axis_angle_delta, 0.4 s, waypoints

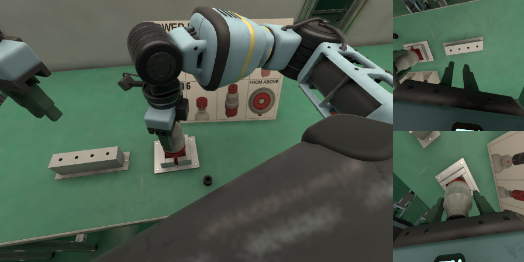R 418 -94 112, 0 0 -100, 79 -61 0, 67. L 490 110 230, 0 0 -100, 67 74 0, 22. Camera 177 -35 454, 52 -28 -81, -48 -88 0

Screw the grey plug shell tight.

right position: 0.0 0.1 0.0; rotation: 0.07 -0.02 -1.00 0.5; gripper: 3.0
left position: 0.0 0.0 0.0
